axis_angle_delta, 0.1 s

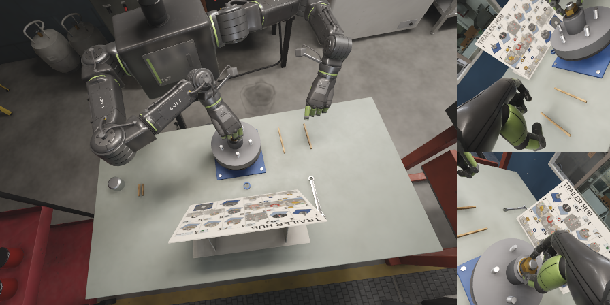R 326 120 1042, 0 2 -100, 94 34 0, 15, tips 16 25 124, 16 68 126, 7 43 65, -10 41 58, -22 40 52. L 321 408 1015, 0 1 -100, -76 65 0, 27, tips 16 -18 107, 16 -76 108, 7 -43 74, -10 -40 66, -21 -39 60. Base. Camera 714 67 1761, -41 2 -91, 29 95 -11

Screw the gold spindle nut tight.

right position: 0.0 -0.1 0.0; rotation: 0.00 -0.04 1.00 12.5; gripper: 1.8; thumb: -0.1 -0.2 -0.1; index: 0.2 0.4 0.0; middle: 0.0 0.0 0.1; ring: 0.0 0.0 0.1; little: 0.0 0.0 0.1
left position: 0.0 -0.1 0.0; rotation: 0.96 -0.24 -0.14 0.1; gripper: 2.8; thumb: 0.0 0.0 0.0; index: 0.0 0.0 0.0; middle: 0.0 0.0 -0.1; ring: 0.0 0.0 0.0; little: 0.0 0.0 0.0
base: 0.0 0.0 0.0
